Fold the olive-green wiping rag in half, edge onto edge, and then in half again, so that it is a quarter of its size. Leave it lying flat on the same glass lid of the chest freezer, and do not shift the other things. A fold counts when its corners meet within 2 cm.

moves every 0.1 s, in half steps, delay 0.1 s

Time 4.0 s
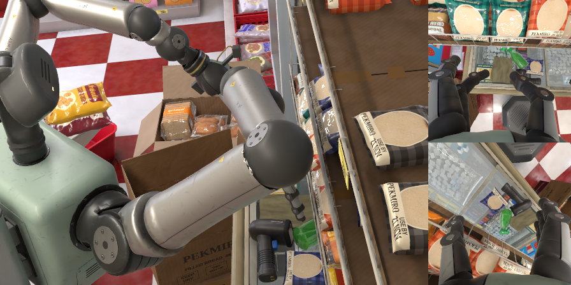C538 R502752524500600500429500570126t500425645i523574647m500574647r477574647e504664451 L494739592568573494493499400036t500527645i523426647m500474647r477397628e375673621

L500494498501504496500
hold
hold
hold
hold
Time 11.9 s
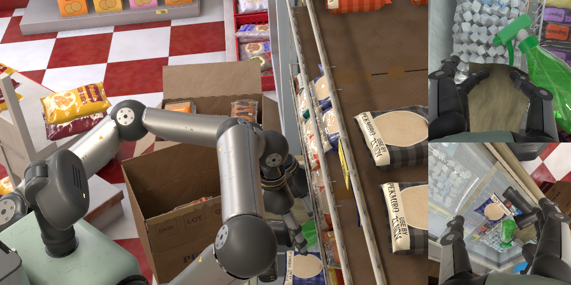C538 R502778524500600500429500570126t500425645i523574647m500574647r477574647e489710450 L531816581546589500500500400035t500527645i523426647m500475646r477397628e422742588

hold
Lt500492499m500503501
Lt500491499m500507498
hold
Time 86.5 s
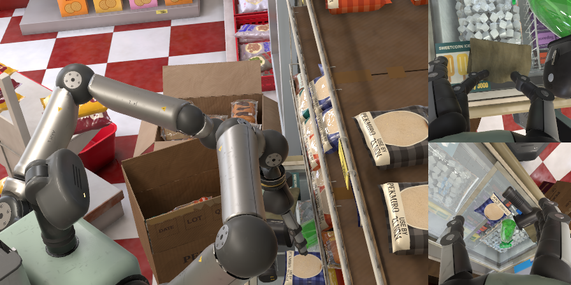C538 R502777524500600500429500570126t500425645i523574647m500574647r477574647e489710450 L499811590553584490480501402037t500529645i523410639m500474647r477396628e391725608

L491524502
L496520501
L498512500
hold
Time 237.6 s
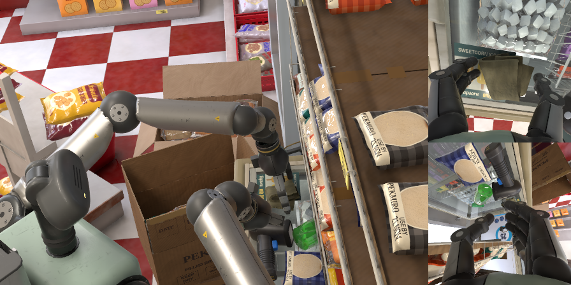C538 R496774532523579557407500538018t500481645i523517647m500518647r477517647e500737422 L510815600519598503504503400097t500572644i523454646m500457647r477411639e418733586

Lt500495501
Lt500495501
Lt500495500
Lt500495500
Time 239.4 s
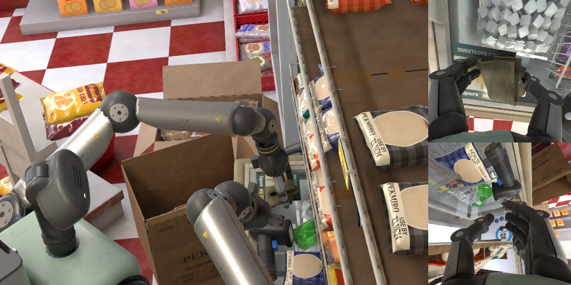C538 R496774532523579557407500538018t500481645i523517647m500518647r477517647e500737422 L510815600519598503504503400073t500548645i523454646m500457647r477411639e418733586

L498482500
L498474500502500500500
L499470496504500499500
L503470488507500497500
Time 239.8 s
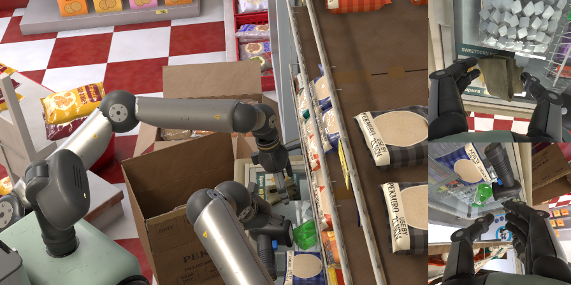C538 R496774532523579557407500538018t500481645i523517647m500518647r477517647e500737422 L510811600519598504504504400073t500548645i523454646m500457647r477411639e418732585

L508472483510502494500
L511482476514504493500
L512492472519506490500
L515498470519506490500
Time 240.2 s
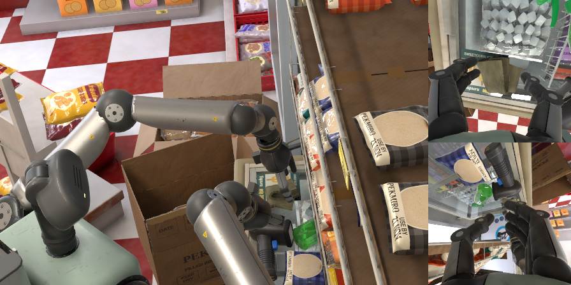C538 R496774532523579557407500538018t500481645i523517647m500518647r477517647e500737422 L513807596524596512503512401073t500548645i523454646m500457647r477411639e418729581

L515498470519506490500
L511500476514506493500e507502485
L508500481510504494500e508506493
L502498490505502497500e507506497
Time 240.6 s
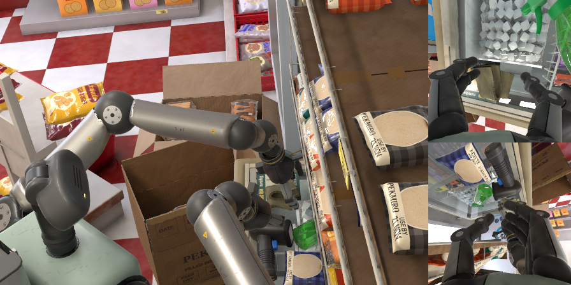C538 R496774532523579557407500538018t500481645i523517647m500518647r477517647e500737423 L517807591530593523499524403073t500548645i523454646m500457647r477411639e418727577

L499498496
hold
hold
Lt500490500i500493500m500492500r500495497
Lt500489501i500496501
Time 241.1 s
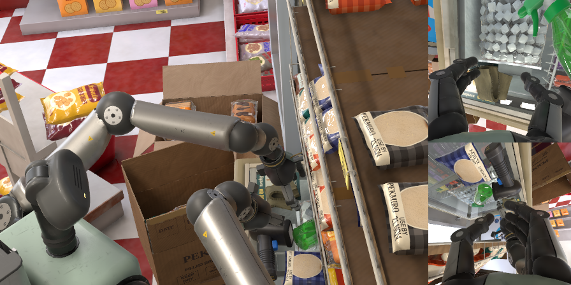C538 R496774532523579557407500538018t500481645i523517647m500518647r477517647e500737423 L517807590531592524499525403073t500548645i523454646m500457647r477411639e419727576

Lt500492502i500492500m500492500
Lt500493501i500492499m500492499
Lt500493501i500492499m500493499r500499499
Lt500492501i500492499m500494500
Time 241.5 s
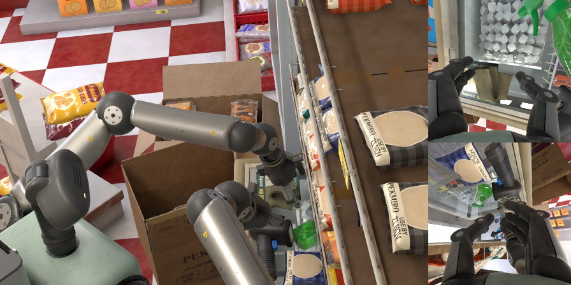C538 R496774532523579557407500538018t500481645i523517647m500518647r477517647e500737423 L517807590531592524499525403073t500538646i523446646m500448647r477406636e419727576

Lt500492500i500492498m500496500
Lt500492500i500493498m500497500
Lt500491500i500494499m500497500
Lt500492500m500497500
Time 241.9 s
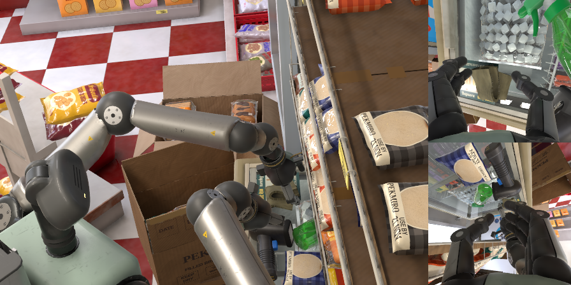C538 R496774532523579557407500538018t500481645i523517647m500518647r477517647e500737423 L517807590531592524499525403070t500530647i523437645m500442646r477405636e419727576

Lt500492500m500497500
Lt500491499i500498500
L496500499502500498500t500491499i500497500
L500506500509500498500t500491499e510510494
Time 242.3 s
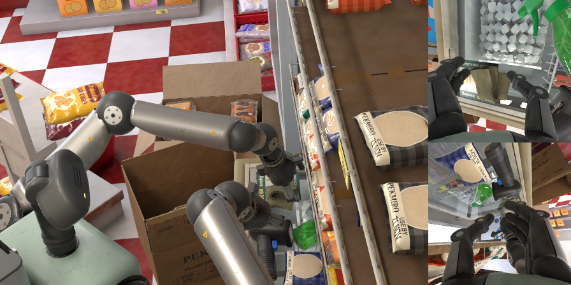C538 R496774532523579557407500538018t500481645i523517647m500518647r477517647e500737423 L517807590531592524499525403063t500521646i523433645m500440647r477405635e419727576

L504514501515500499500t500492499i500497500e519520488
L504520499518500500500i500497500e524524483
L504522501518500500500e522522484
L501522506i500497500e515520497
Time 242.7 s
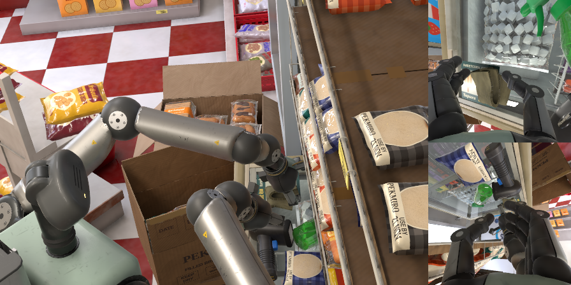C538 R496774532523579557407500538018t500481645i523517647m500518647r477517647e500737423 L518811590531589534499536407056t500513645i523429644m500439647r477405635e421730575

L497516516504500499500i500497500e508516512
L493508521i500497499
L493502521i500497499
L496498520i500496499
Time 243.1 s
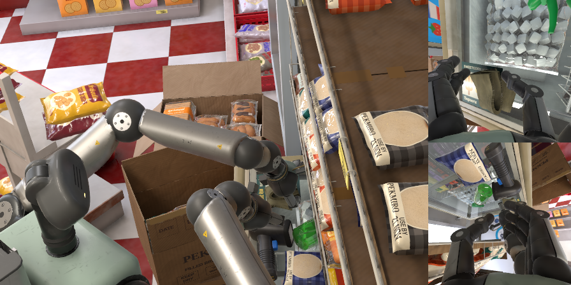C538 R496774532523579557407500538018t500481645i523517647m500518647r477517647e500737423 L518814594532587537499539408055t500512645i523426644m500439647r477405635e423733576

L497498514i500497500
Li500498500
L498498502i500497499
Li500496499
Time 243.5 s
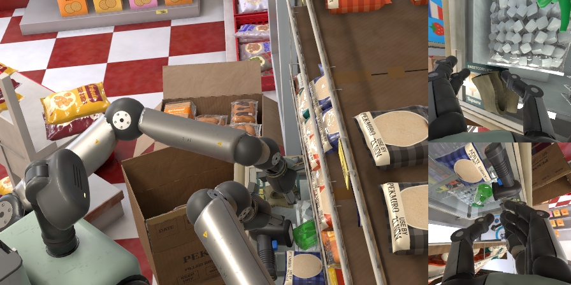C538 R496774532523579557407500538018t500481645i523517647m500518647r477517647e500737422 L518814596532587537499539408055t500512645i523422643m500439647r477405635e422733578

hold
Li500497499
L495498497496500499500i500496499
L493498496492500500500i500496498
L493498503i500496498
L494496507i500496498
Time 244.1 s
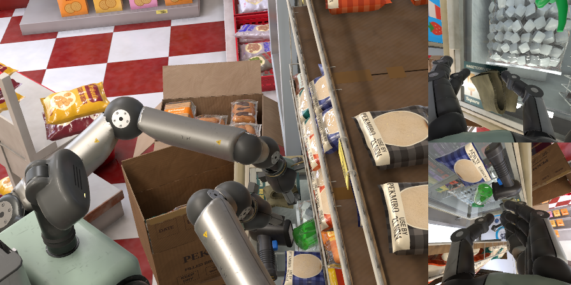C538 R496774532523579557407500538018t500481645i523517647m500518647r477517647e500737422 L518814595532588534499536407055t500512645i523415641m500439647r477405635e422733579

L494494507502500500500
L495490505506500499500
L495490503506500499500i500498499
L495488503506500499500
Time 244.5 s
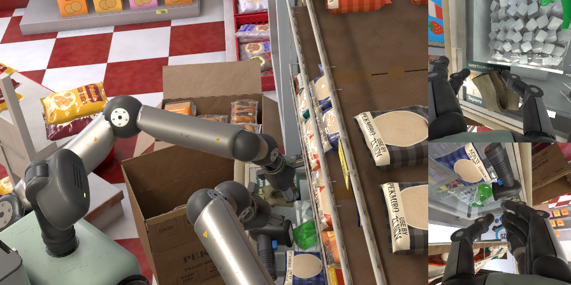C538 R496774532523579557407500538018t500481645i523517647m500518647r477517647e500737422 L517813597531588535499537407055t500512645i523412639m500439647r477405635e421732579

L497488503506500499500
L497490503506500499500
L497490505506500499500
L495490505508500500500
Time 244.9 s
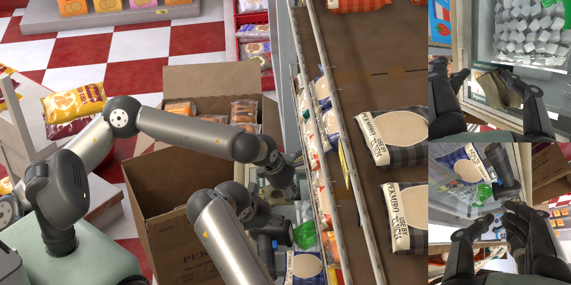C538 R496774532523579557407500538018t500481645i523517647m500518647r477517647e500737422 L517811598532586539499542409055t500512645i523410639m500439647r477405635e421731577

L495490505508500500500
L495490505508500500500e505506497
L497490505506500499500e506510501
L496492507506500499500e506510501
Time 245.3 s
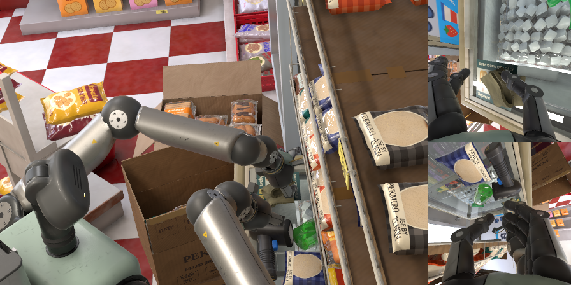C538 R496774532523579557407500538018t500481645i523517647m500518647r477517647e500737423 L516809599532584544499547412055t500512645i523410639m500439647r477405635e421730576

L494494507506500499500
L495494505506500499500
hold
hold
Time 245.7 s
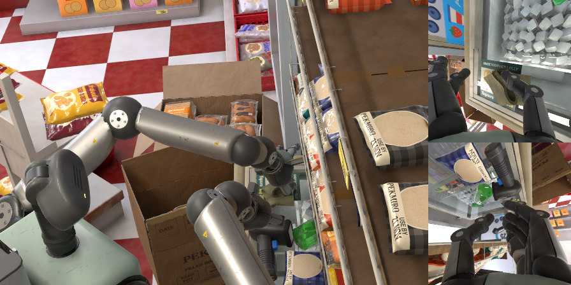C538 R496774532523579557407500538018t500481645i523517647m500518647r477517647e500737423 L516808600532582548499551414055t500512645i523410639m500439647r477405635e421731576

hold
L495496503
L493494505
L492492507
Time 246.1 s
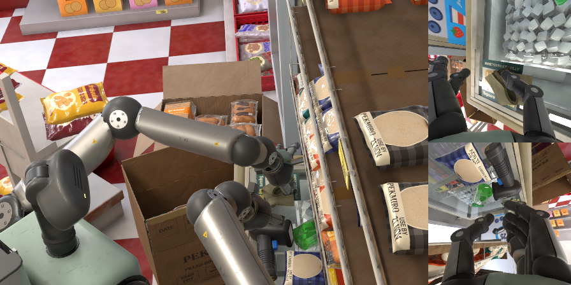C538 R496774532523579557407500538018t500481645i523517647m500518647r477517647e500737423 L516807601532581549499552414055t500512645i523410639m500439647r477405635e421731576

L492490507
L490490506
L490492506
L490494508
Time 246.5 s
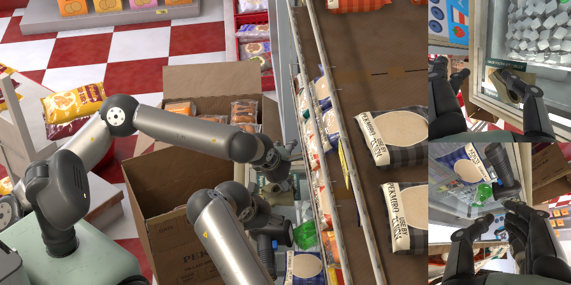C538 R496774532523579557407500538018t500481645i523517647m500518647r477517647e500737423 L514806602532581549499552414055t500512645i523410639m500439647r477405635e420729577

L492494508
L492494508
L490496508
L490496506
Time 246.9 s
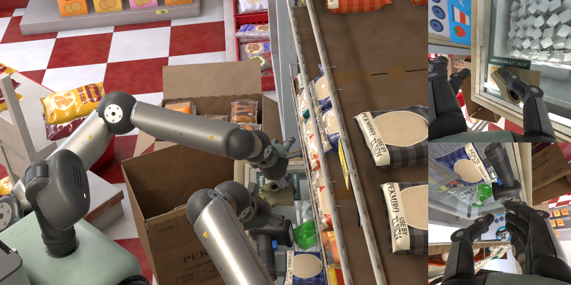C538 R496774532523579557407500538018t500481645i523517647m500518647r477517647e500737423 L513805604532581549499552414055t500512645i523410639m500439647r477405635e419728579

L490496506
hold
hold
hold
